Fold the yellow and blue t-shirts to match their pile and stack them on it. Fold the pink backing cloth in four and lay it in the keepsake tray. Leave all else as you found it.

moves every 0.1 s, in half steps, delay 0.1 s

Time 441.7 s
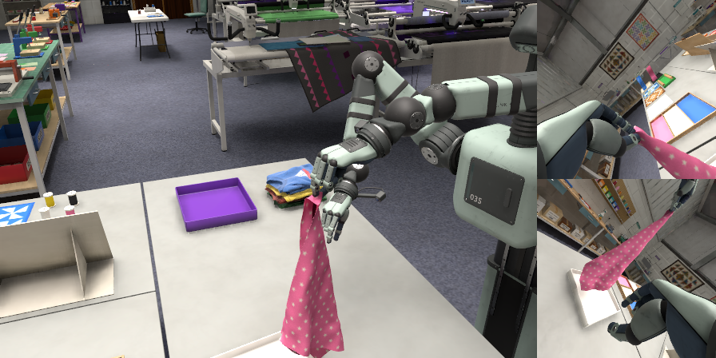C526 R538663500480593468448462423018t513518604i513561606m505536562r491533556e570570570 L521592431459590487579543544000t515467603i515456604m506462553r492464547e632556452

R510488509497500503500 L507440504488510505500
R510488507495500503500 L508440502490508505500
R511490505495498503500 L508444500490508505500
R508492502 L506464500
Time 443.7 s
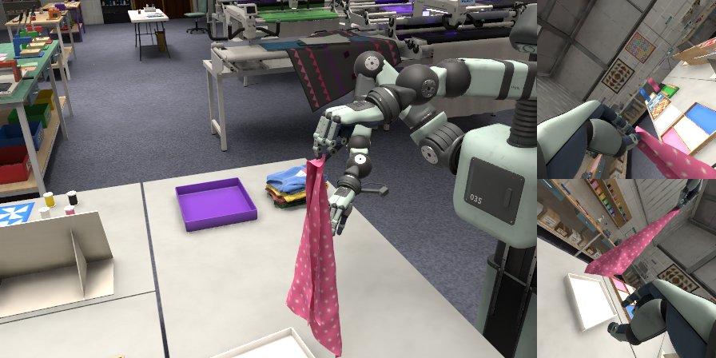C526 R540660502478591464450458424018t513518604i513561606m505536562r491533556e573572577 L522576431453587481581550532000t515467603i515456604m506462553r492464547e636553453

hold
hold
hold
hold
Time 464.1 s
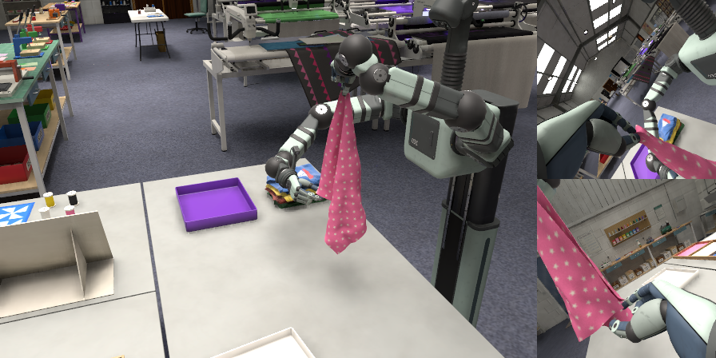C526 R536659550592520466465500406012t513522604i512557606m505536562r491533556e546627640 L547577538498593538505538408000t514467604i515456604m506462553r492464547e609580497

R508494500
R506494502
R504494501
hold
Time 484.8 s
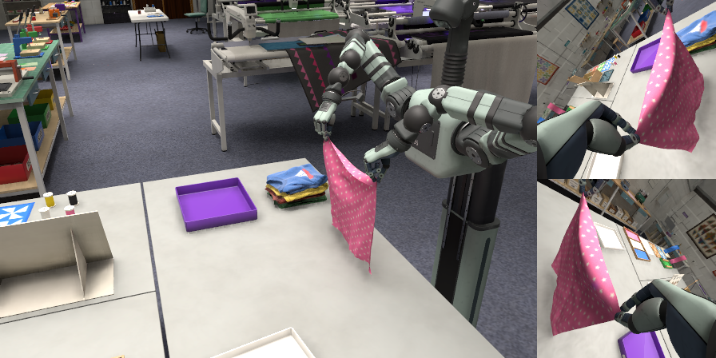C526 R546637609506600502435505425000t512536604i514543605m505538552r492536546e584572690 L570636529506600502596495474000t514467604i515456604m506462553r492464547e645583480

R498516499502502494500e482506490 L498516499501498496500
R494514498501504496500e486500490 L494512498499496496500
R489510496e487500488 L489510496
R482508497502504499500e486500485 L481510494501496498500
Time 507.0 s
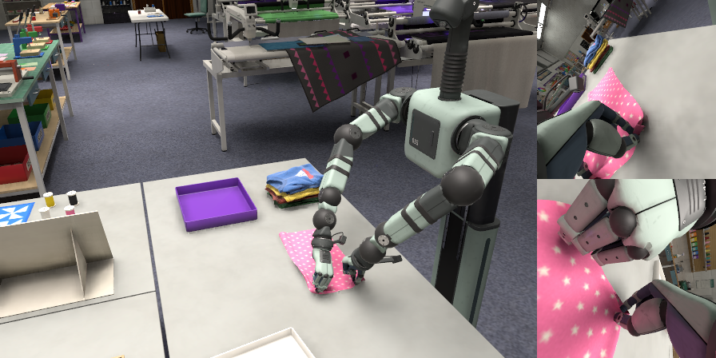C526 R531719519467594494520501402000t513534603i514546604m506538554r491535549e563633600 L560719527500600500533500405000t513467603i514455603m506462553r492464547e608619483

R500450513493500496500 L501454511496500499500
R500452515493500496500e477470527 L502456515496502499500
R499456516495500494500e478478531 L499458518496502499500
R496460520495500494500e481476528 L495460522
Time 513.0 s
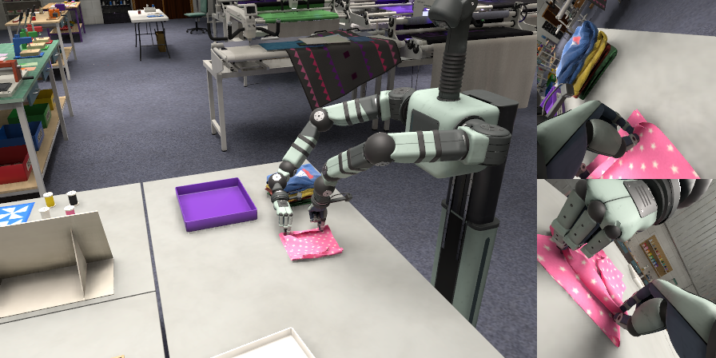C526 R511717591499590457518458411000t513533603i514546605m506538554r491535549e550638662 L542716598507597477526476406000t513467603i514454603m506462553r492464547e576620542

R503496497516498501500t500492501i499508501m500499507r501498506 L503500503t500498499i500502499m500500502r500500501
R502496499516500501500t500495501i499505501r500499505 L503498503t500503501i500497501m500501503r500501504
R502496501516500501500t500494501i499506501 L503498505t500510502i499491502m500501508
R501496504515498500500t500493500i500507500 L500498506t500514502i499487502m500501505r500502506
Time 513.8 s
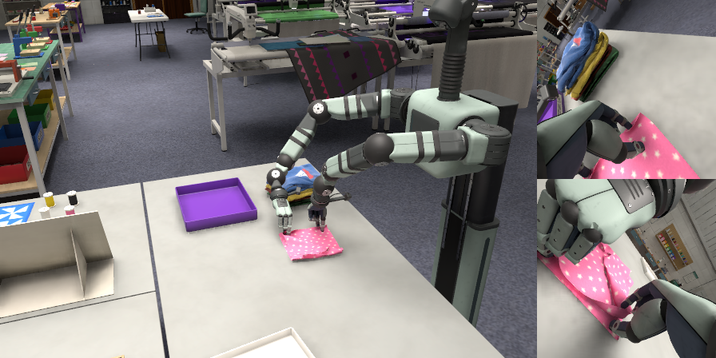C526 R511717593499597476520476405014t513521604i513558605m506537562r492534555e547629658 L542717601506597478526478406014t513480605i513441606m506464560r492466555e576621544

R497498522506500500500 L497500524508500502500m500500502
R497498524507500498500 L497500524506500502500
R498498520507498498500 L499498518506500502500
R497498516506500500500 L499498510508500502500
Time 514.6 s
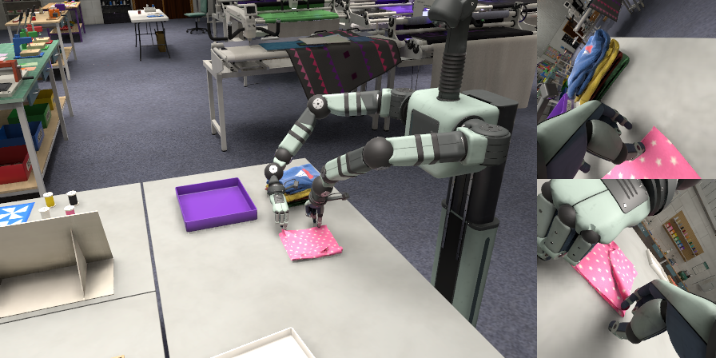C526 R508717602500599487515487402015t513521604i513559605m506537562r492534555e547624660 L540716608504599490528489405015t513481605i513441606m505464562r492466555e576624543

R496466505513516500500e500466506 L500470492510492503500
R497462503513516500500 L499466489510492503500
R498458501511518499500 L500462487510492503500e503490463
R496458501511516499500 L500462485508492502500
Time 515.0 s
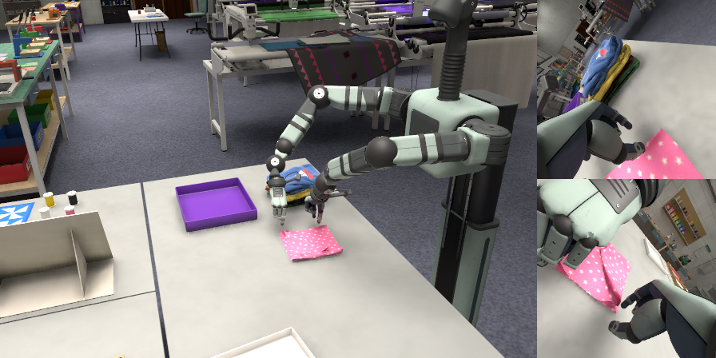C526 R507710603500600495502495400015t513520604i513559605m506537562r492534555e547615662 L539710607501600496534496406015t513481605i513441606m505464562r492466555e577621537

R498472499507510498500 L501476490
R502490499 L502492499502500501500
L502498501502500501500
hold
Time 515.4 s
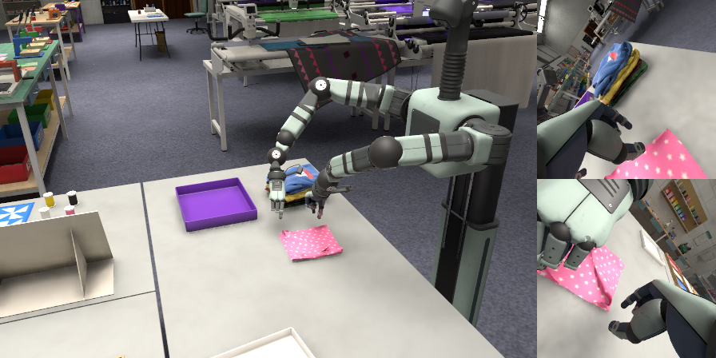C526 R506704604501600500494500400015t513520604i513559605m506537562r492534555e548609662 L539705605500600500537500407015t513481605i513441606m505464562r492466555e577619532

hold
hold
hold
R503498497
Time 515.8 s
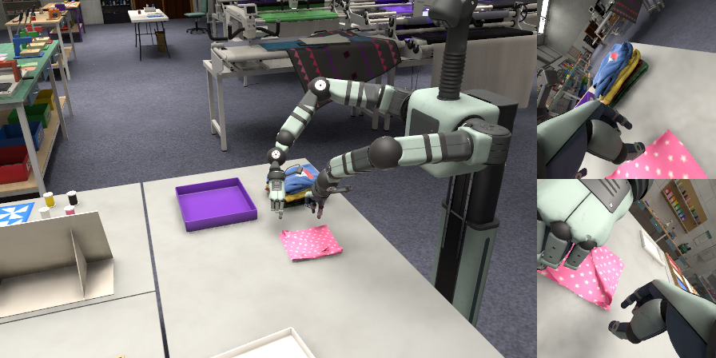C526 R506704604501600500494500400015t513520604i513559605m506537562r492534555e548609662 L539705605500600500538500407015t513481605i513441606m505464562r492466555e577619531

R504498495 L502500499
hold
R502498499
hold
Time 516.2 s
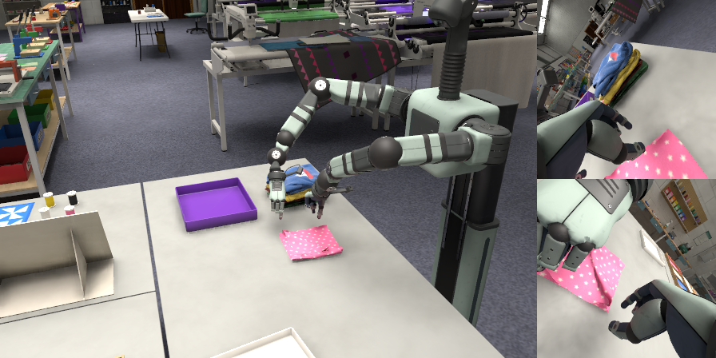C526 R506704603501600500494500400015t513520604i513559605m506537562r492534555e548609662 L539705605500600500538500407015t513481605i513441606m505464562r492466555e577619531

hold
R495488496502506501500 L501490477500498500500
R489480495502512501500 L498482458500496500500
R488478492499512502500 L499478449500496500500
R488480492499514502500 L497480449500496500500
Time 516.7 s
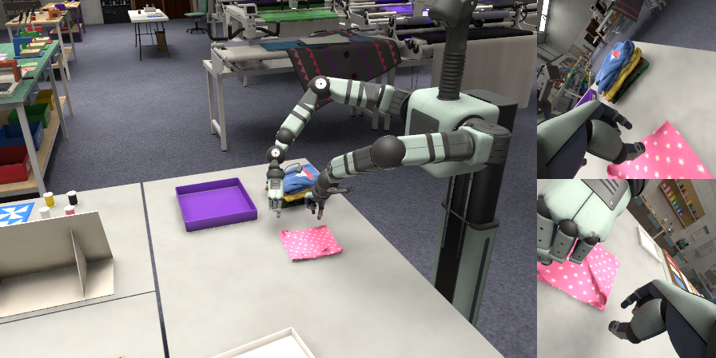C526 R505702603501600501489501401015t513520604i513559605m506537562r492534555e548608661 L538703599500600500539500408015t513481605i513441606m505464562r492466555e578617528

R489482496500514500500 L496484451500496500500
R490484497500514500500 L496486451500496500500
R490486497500514500500 L495488448500494500500
R493488496500512500500 L497492447e516496461
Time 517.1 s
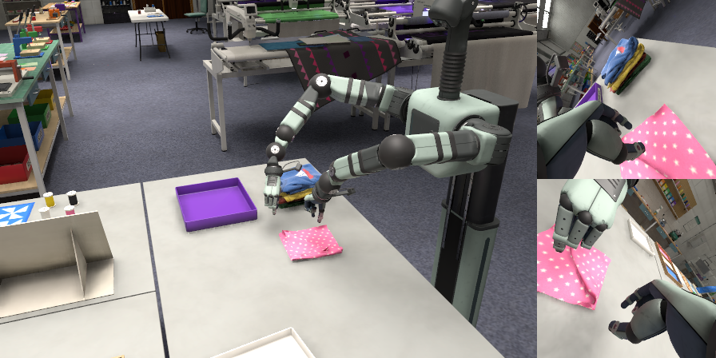C526 R501699602501600500478500402015t513520604i513559605m506537562r492534555e548606662 L537700588500600500543500410015t513481605i513441606m505464562r492466555e581613520

R493490496500514500500 L497496447500496500500e515502465
R495492496500514500500 L497498449500496500500t500499500e513502471
R495494496499512502500 L497498449e512500474
R495498496500510500500 L496498451e515498473
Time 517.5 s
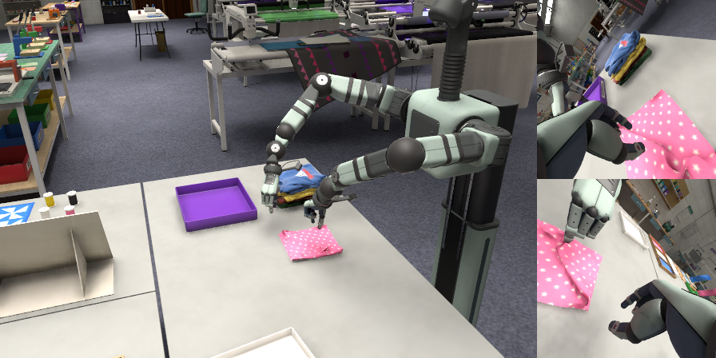C526 R500697601501600500469500405015t513520604i513559605m506537562r492534555e549605662 L536699577500600500545500411015t513480605i513441606m505464562r492466555e584612512

R497498495500508500500 L496500451e514500475
R498498493502508501500 L495502448t500499500i500501500e514502475
R498498493500510500500 L494502450
R500500494500510500500 L496506453t500498500i500502500
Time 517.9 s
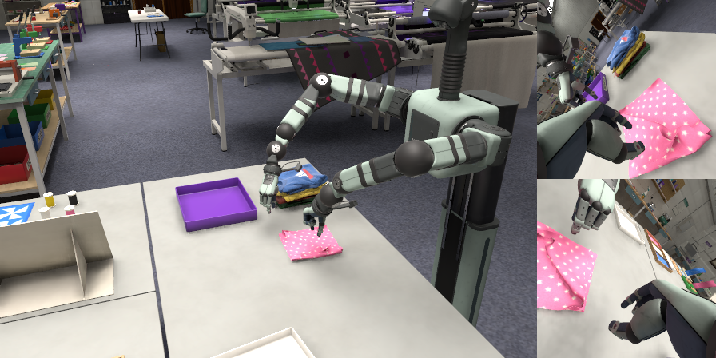C526 R498697600501600500462501407015t513520604i513559605m506537562r492534555e549605662 L534699566500600500545500411014t513479605i513442606m505464562r492466555e588612506

R502498494500508500500 L496508453t499499500
R500496494499508502500 L494510450
R502498494500510500500 L494510450
R504498493500508500500 L496510453
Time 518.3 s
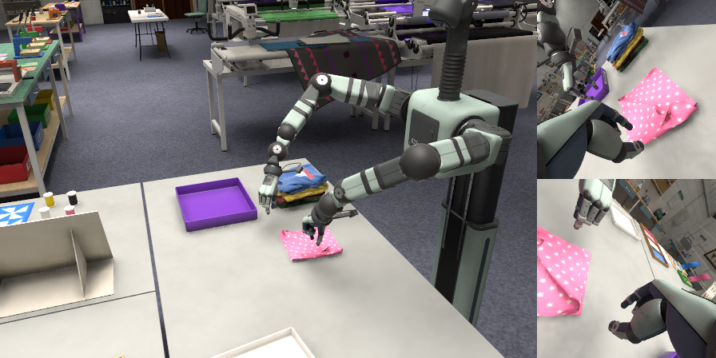C526 R498697599501600500456500410015t513520604i513559605m506537562r492534555e548605661 L533702555500600500545500411012t512478605i513443606m505464562r492466555e590612502

L498506472
R502498499500502500500
hold
L502498501
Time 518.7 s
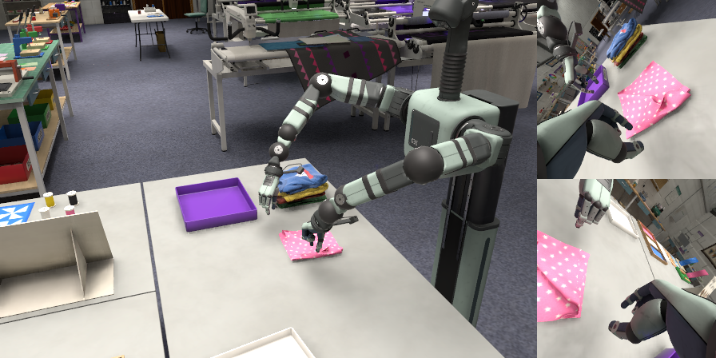C526 R498697598501600500453501412015t513520604i513559605m506537562r492534555e548605661 L532703550500600500545500411012t512478605i513443606m505464562r492466555e591613500

hold
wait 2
R501500502
hold
hold
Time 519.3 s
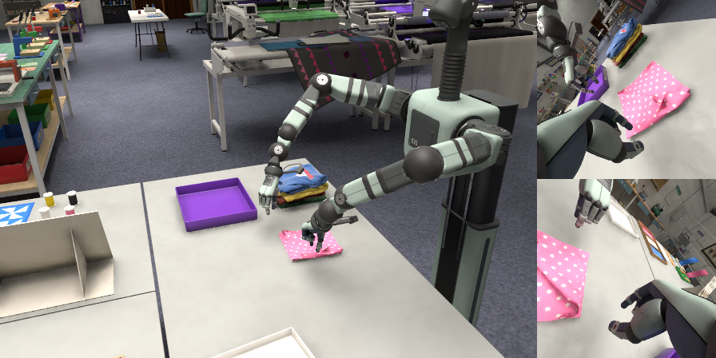C526 R498697598501600500453501412015t513520604i513559605m506537562r492534555e548605661 L532703550500600500545500411012t512478605i513443606m505464562r492466555e591613500

hold
L493506510500504500500
L482512519500510500500
L478514525500514500500
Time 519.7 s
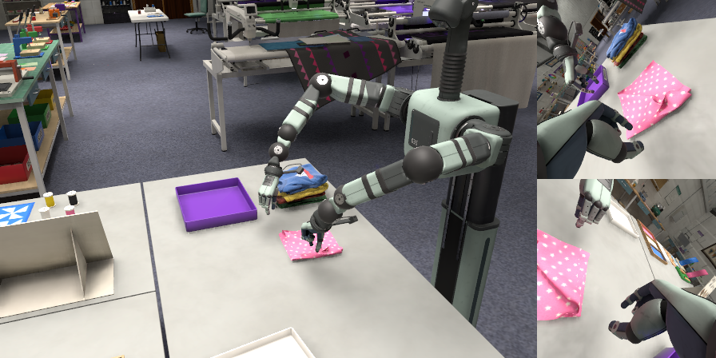C526 R498697599501600500453501412015t513520604i513559605m506537562r492534555e548605661 L531703551500600500544500410012t512478605i513443606m505464562r492466555e591614501

R502498501 L478514523500514500500t500499500i499501500
L482514519500514500500
L485512516499514502500
L490512512499514502500
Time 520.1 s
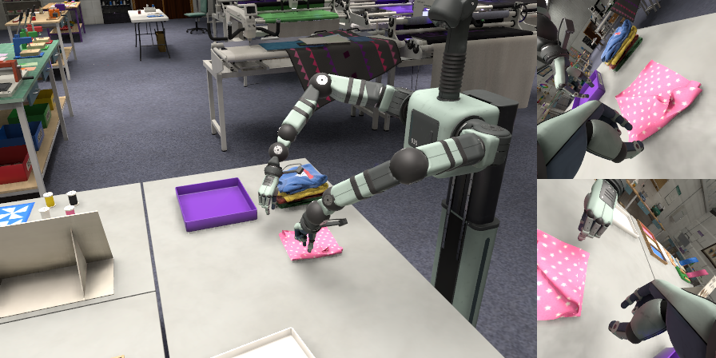C526 R498697599501600500453501412015t513520604i513559605m506537562r492534555e548605661 L526707556501600500535500406011t512478605i513444606m505464562r492466555e585618509

L494512506500512500500
L497514503500508500500
L499514504
L499512502
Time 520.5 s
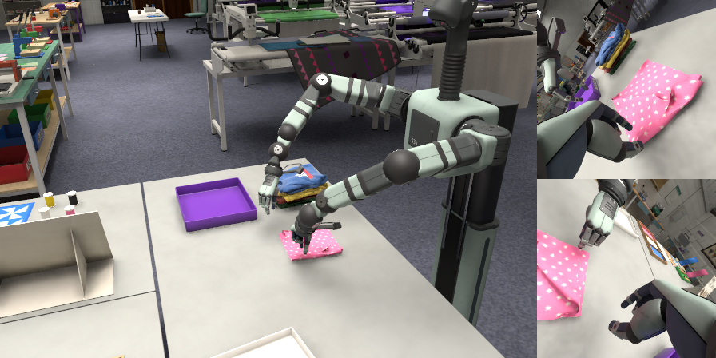C526 R498697599501600500453501412015t513520604i513559605m506537562r492534555e548605661 L524710558501600500526500403011t512477605i512444606m505464562r492466555e583621514

L501512502
L499512502
L499512502
L500510500
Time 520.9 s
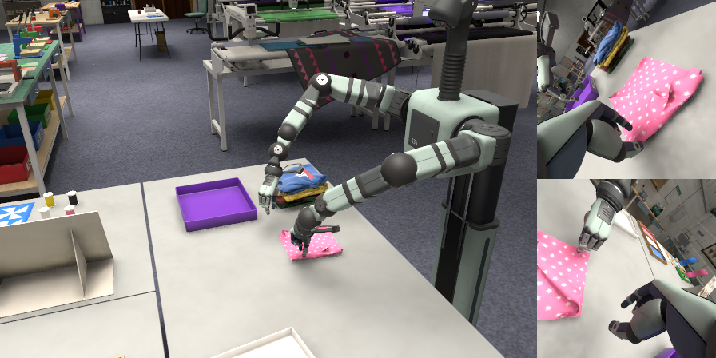C526 R498697599501600500453501412015t513520604i513559605m506537562r492534555e548605661 L523713558500600500526500403011t512477605i512444606m505464562r492466555e582624516

L502510501
L502510501
L502508501
L502504499
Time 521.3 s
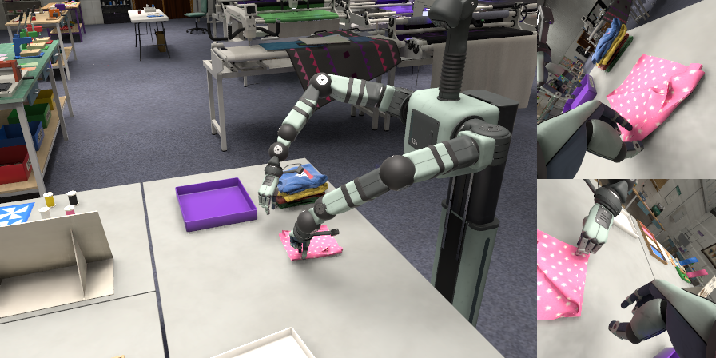C526 R498697599501600500453501412015t513520604i513559605m506537562r492534555e548605661 L523716559500600500526500403011t512477605i512444606m505464562r492466555e582626517

hold
hold
L503496503t500499500i500502500
L505494506t500497500i500503500
L507494504t500496499i500504499
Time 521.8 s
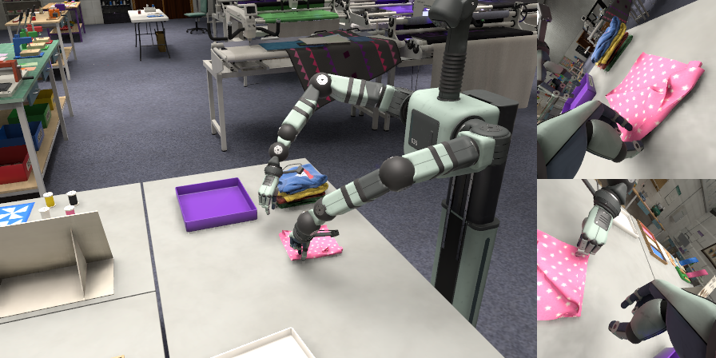C526 R498697599501600500453501412015t513520604i513559605m506537562r492534555e548605661 L523716559500600500526500403010t513477605i512444606m505464562r492466555e582627517

L506496502t500492498i501509498m500500498r500500499
L503496503t500497500i500503500m500499500r500500501
L501498504t500498500i500502500r500501500
L501498502t500502501i500499501m500500501r500500501
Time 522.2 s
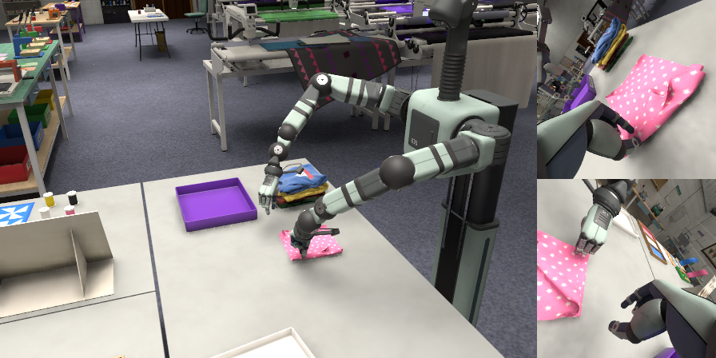C526 R498697599501600500453501412015t513520604i513559605m506537562r492534555e548605661 L523716560500600500526500403001t513471604i513451605m505464561r492466555e582626517

L503498503t500499500i500502500
Lt500498499i500503499r500500499
L501498502t501492498i501508498m500500498r500500498
L501498502t500498500i500501500m500500501r500500499
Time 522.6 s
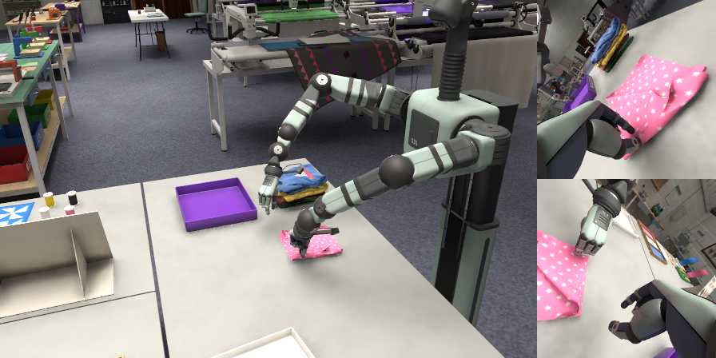C526 R498697599501600500453501412015t513520604i513559605m506537562r492534555e548605661 L523716560500600500526500403001t513471604i513452605m505464562r492466556e582626517

Li500499500m500500501
Lt500497499i501504499m500500499
L504498501t501491497i502509497m500500497r500500497
Li501509497
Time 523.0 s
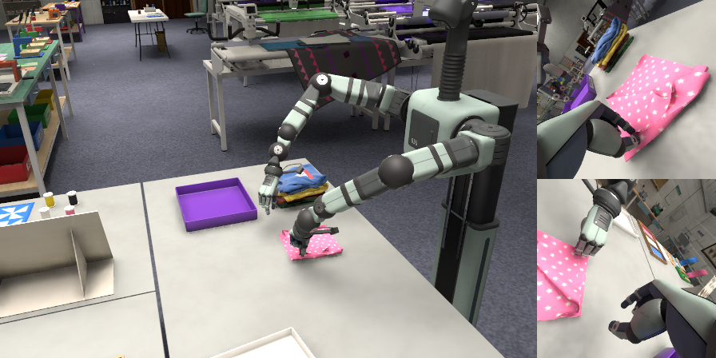C526 R498697599501600500453501412015t513520604i513559605m506537562r492534555e548605661 L523716561500600500526500403000t513468604i514454604m505463562r492466555e582626518

Lt499503501i499497501m500500502r500500502
Lt500498500i500501500m500500502r500500502
Lt500494498i501506498m500500499r500499500
Lt501490496i502510496r500500497
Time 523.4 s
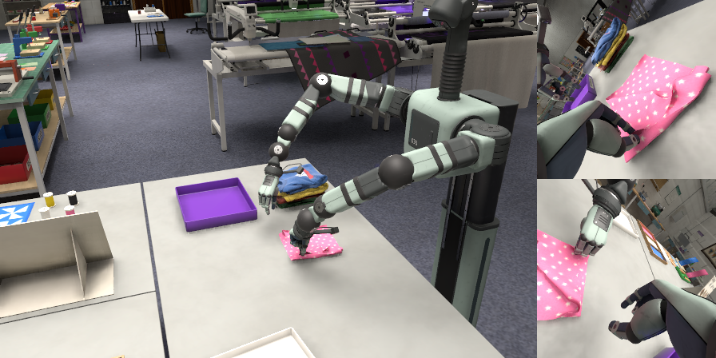C526 R498697599501600500453501412015t513520604i513559605m506537562r492534555e548605661 L523716561500600500526500403000t513468604i514455605m505464562r492466554e582626518

Lt501491497m500500497
Lm500500497r500500498
Lr500500498
Lm500500497r500500498
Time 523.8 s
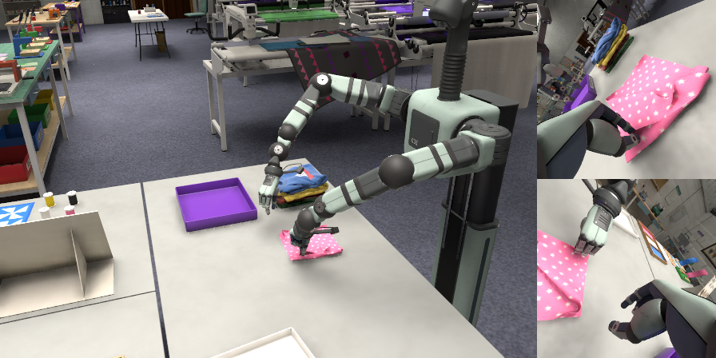C526 R498697599501600500453501412015t513520604i513559605m506537562r492534555e548605661 L523715561500600500526500403000t514467604i515456604m505463558r492466552e582626518

Lr500500498
Lm500500497r500499498
L504500499r500499498
Lm500500498
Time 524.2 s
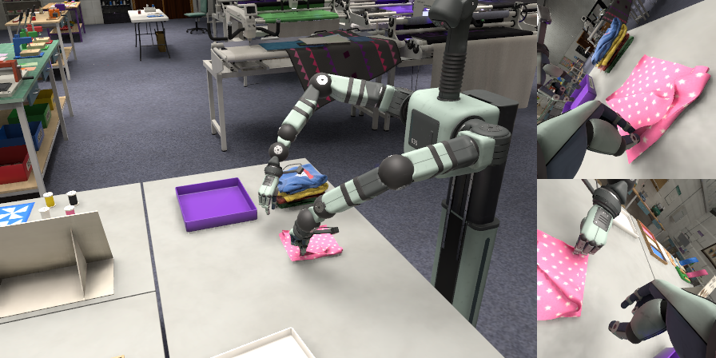C526 R498697599501600500453501412015t513520604i513559605m506537562r492534555e548605661 L523716561500600500526500403000t514466604i515456605m505463555r492466549e582626518

Lm500499498r500499499
hold
hold
Lr500499499
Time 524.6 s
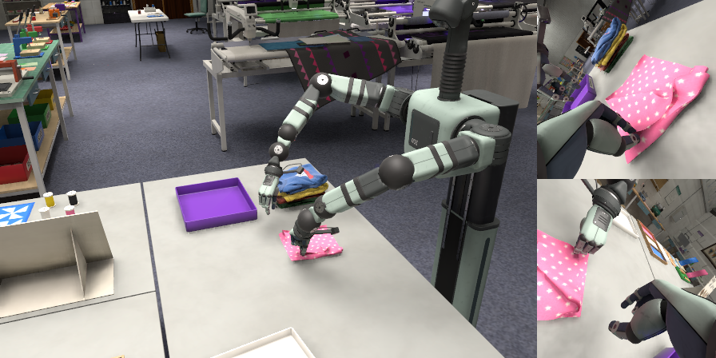C526 R498697599501600500453501412015t513520604i513559605m506537562r492534555e548605661 L523716561500600500526500403000t514467604i515456604m505463553r492464547e582626518

hold
hold
hold
L504490501
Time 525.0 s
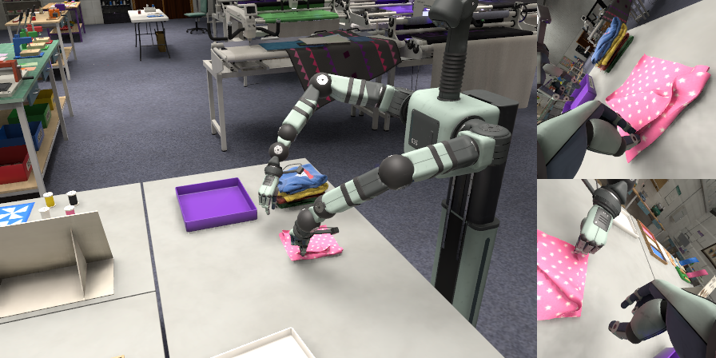C526 R498697599501600500453501412015t513520604i513559605m506537562r492534555e548605661 L523716561500600500526500403000t514467604i515457604m505462553r492464547e582626518

L503482503
L503478503
L505480504
L507480504
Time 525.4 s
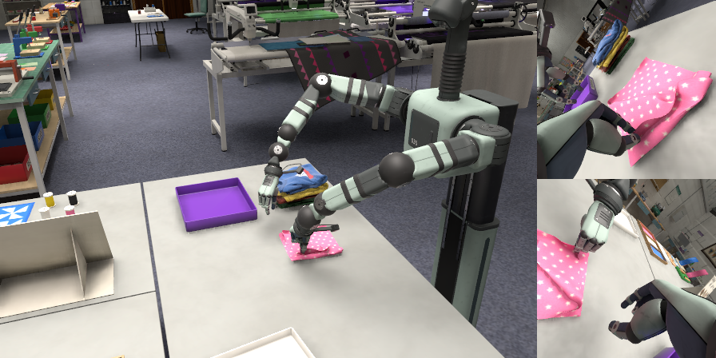C526 R498697599501600500453501412015t513520604i513559605m506537562r492534555e548605661 L523713562500600500526500403000t514467604i515457604m505462553r492464547e582624517

L505480506
L504482507
L503482505
L502488501
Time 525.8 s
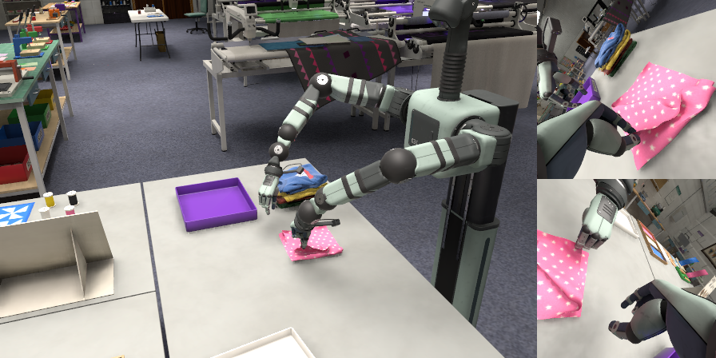C526 R498697599501600500453501412015t513520604i513559605m506537562r492534555e548605661 L524709563500600500526500403000t514468604i515457604m505462552r492464547e582621516

hold
L502498499
hold
hold
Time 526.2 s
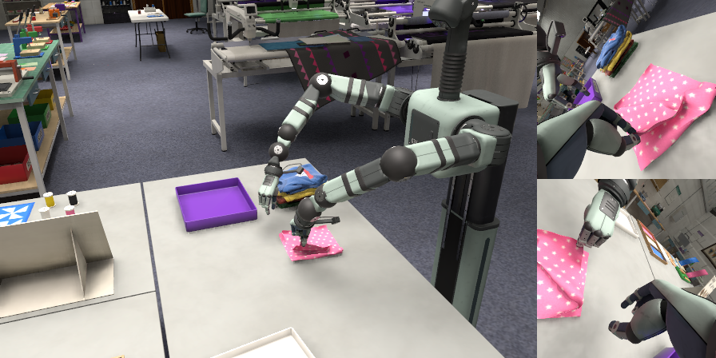C526 R498697599501600500453501412015t513520604i513559605m506537562r492534555e548605661 L523708563500600500526500403000t513468604i515457604m505462552r492464547e582619516

hold
L502498501
hold
L504498501
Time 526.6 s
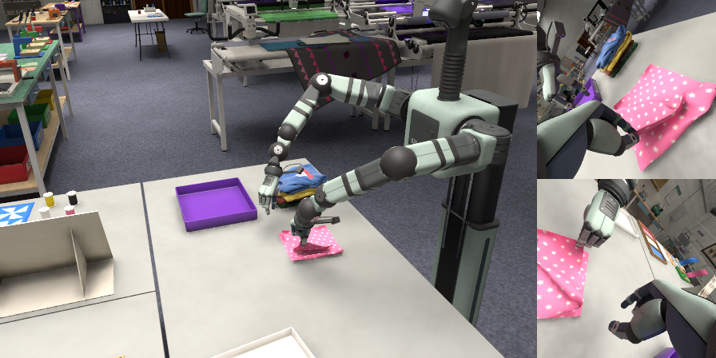C526 R498697599501600500453501412015t513520604i513559605m506537562r492534555e548605661 L523708563500600500526500403000t513466604i515457604m505462552r492464547e582620516

hold
hold
hold
hold
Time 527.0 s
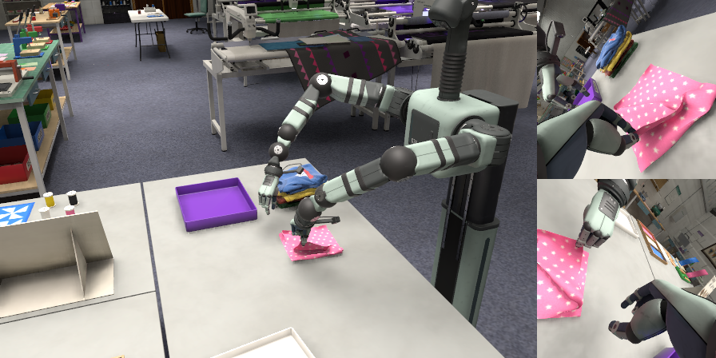C526 R498697599501600500453501412015t513520604i513559605m506537562r492534555e548605661 L524708563500600500526500403000t513465603i515458604m505462552r492464547e582619516

hold
hold
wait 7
L510484509498504499500e499498502
L517472520496508499500
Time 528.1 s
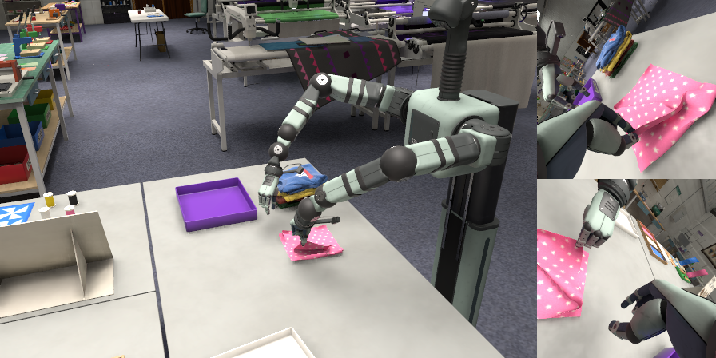C526 R498697599501600500453501412015t513520604i513559605m506537562r492534555e548605661 L524707563500600499526499403000t513465603i515458604m505462552r492464547e582619516

L518470524496508501500
L517474526496508499500
L520480525496510499500
L520484525496510499500
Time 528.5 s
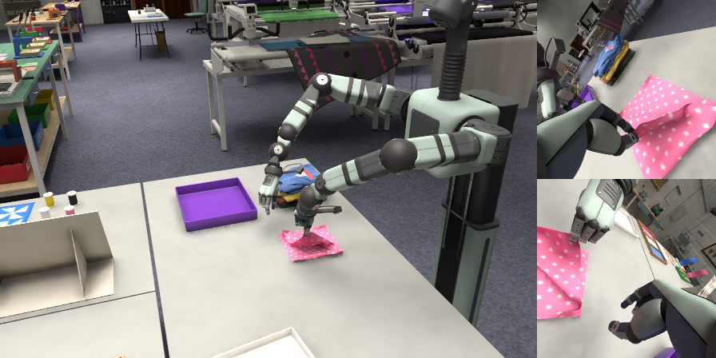C526 R498697599501600500453501412015t513520604i513559605m506537562r492534555e548605661 L527702569501600496519496402000t513465603i515458604m505462552r492464547e582615517

L520490525494508498500
L519494527494506498500
L519496527496506501500
L518496529496508501500
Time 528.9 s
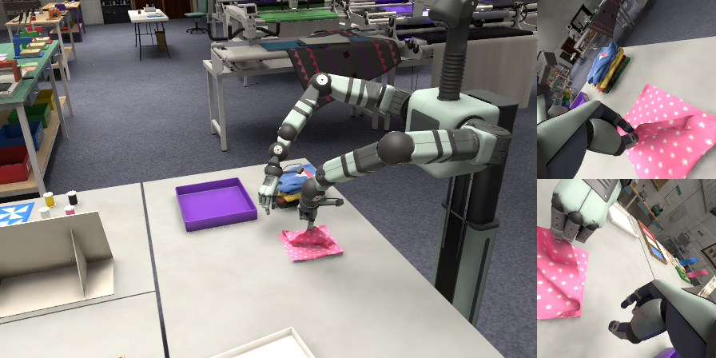C526 R498697599501600500453501412015t513520604i513559605m506537562r492534555e548605661 L531700575502600492513492401000t512465603i515458604m505462552r492464547e581611521

L518496529496508499500
L517496526496506499500
L519496527496506501500
L520498525496506501500
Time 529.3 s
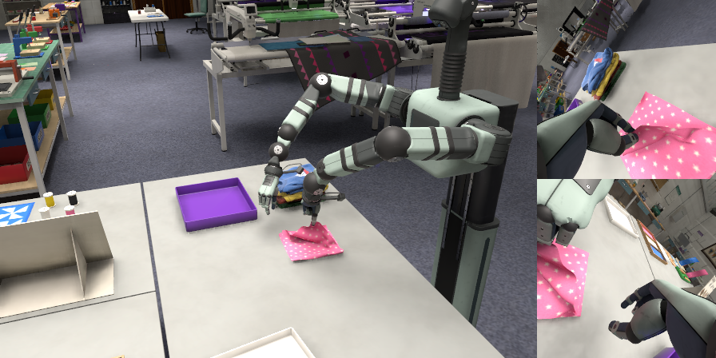C526 R498697599501600500453501412015t513520604i513559605m506537562r492534555e548605661 L534699581501599489508489401000t512465603i515458604m505462552r492464547e580609525

L520502525496508501500
L518504524496508501500
L518510524496506499500
L516514524496506499500
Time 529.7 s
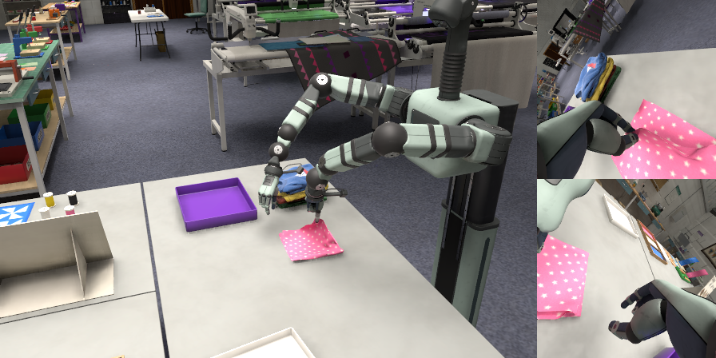C526 R498697599501600500453501412015t513520604i513559605m506537562r492534555e548605661 L538700587500599486503486401000t512465603i515458604m505462552r492464547e579608530

L516518524496508501500
L516518524496508501500
L514520521496506501500
L514520517496506501500
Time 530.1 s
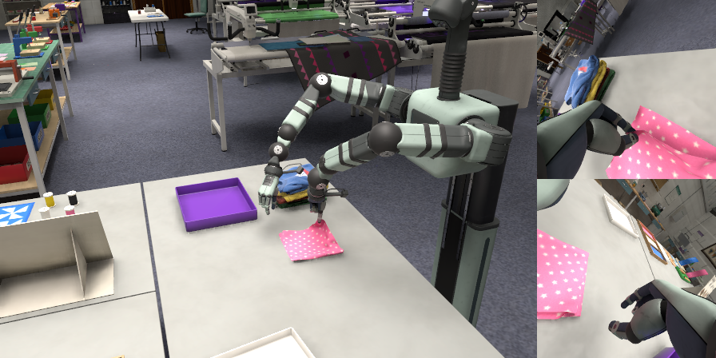C526 R498697599501600500453501412015t513520604i513559605m506537562r492534555e548605661 L540704592500598482497482402000t512465603i515458604m505462552r492464547e577610536

L512518514496504501500
L512516516498502501500
L510516516498502501500
L510516514496502501500
